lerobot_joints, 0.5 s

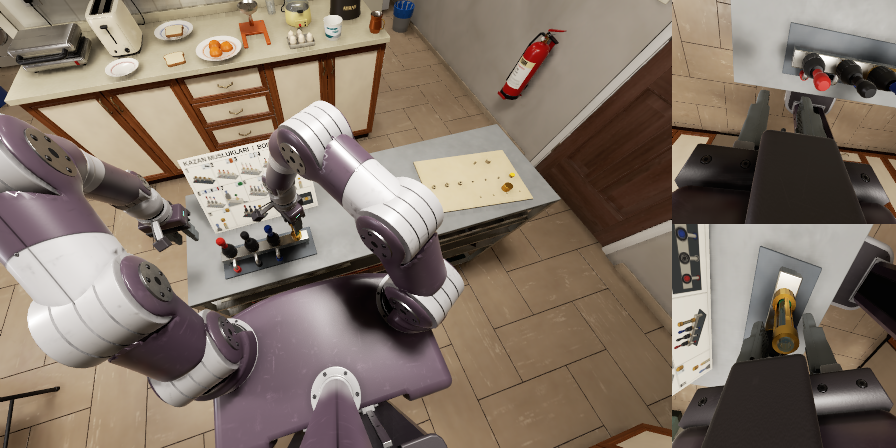R joints -31 34 31 88 0 27 92, 406 16 998, 0 0 -100, -87 -49 1, 42. L joints 19 21 21 109 0 30 -19, 395 305 1081, 0 0 -100, 1 -100 0, 33. Torso joints 856. Base. Camera 4 -16 1713, 45 -13 -89, -27 -96 0
{"right_j1.pos": -30.7, "right_j2.pos": 34.1, "right_j3.pos": 30.6, "right_j4.pos": 88.3, "right_j5.pos": -0.3, "right_j6.pos": 27.1, "right_j7.pos": 91.9, "right_grip.pos": 44, "left_j1.pos": 19.2, "left_j2.pos": 21.0, "left_j3.pos": 20.5, "left_j4.pos": 108.8, "left_j5.pos": 0.4, "left_j6.pos": 29.6, "left_j7.pos": -19.2, "left_grip.pos": 36, "t1.pos": 856.4, "forward.pos": 0.0, "left.pos": 0.0, "turn_left.pos": 0.0}

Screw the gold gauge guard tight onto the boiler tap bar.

{"right_j1.pos": -30.8, "right_j2.pos": 33.9, "right_j3.pos": 30.9, "right_j4.pos": 88.6, "right_j5.pos": 0.0, "right_j6.pos": 26.6, "right_j7.pos": 61.2, "right_grip.pos": 38, "left_j1.pos": 19.2, "left_j2.pos": 21.0, "left_j3.pos": 20.5, "left_j4.pos": 108.8, "left_j5.pos": 0.4, "left_j6.pos": 29.5, "left_j7.pos": -19.2, "left_grip.pos": 36, "t1.pos": 856.4, "forward.pos": 0.0, "left.pos": 0.1, "turn_left.pos": 0.0}
